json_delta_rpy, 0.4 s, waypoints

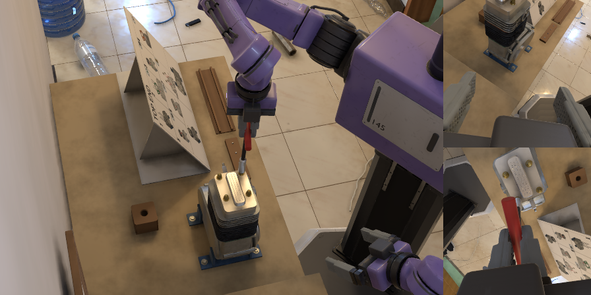R 362 -242 458, 0 0 -100, 67 -74 0, 13. L 395 63 365, -10 -80 -59, -99 13 0, 94. Base. Camera 1100 268 1592, -47 -37 -80, -66 75 5

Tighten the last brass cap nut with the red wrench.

{"right": {"position": {"x": -3.8, "y": 1.3, "z": 1.2}, "rotation": {"roll": 0.1, "pitch": 0.0, "yaw": 34.9}, "grip": 0.06}, "left": {"position": {"x": -0.1, "y": 0.1, "z": 0.0}}}
